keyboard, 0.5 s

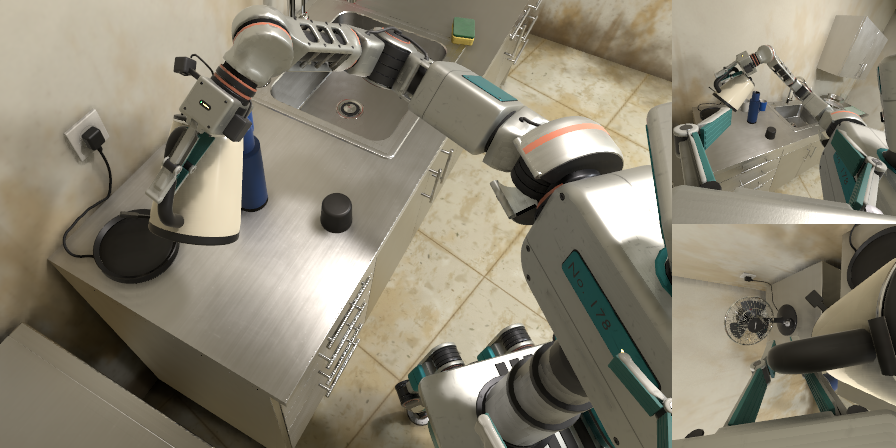R -247 624 466, -59 60 -54, 15 74 65, 22. L 223 502 138, -36 14 92, 93 -5 37, 144. Camera 990, 2 84 55, 100 -2 0

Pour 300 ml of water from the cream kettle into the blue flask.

R> d7 r10 w31 k7 j2 x22
